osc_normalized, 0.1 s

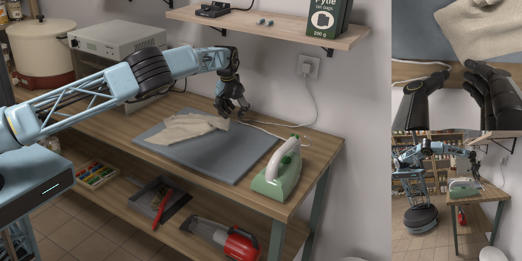R 274 956 912, 1 33 -94, -100 2 -1, 30, tips 0 -28 176, 30 25 178, 0 25 178, -30 25 178. Camera 965 -274 1631, -51 70 -50, 81 59 0

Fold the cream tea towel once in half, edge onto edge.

[-0.001, 0.017, -0.007, 0.000, 0.000, 0.000, 0.60, 0.000, 0.000, 0.000, 0.000, 0.000, 0.000, 0.000, 0.000, 0.000, 0.000, 0.000, 0.000]
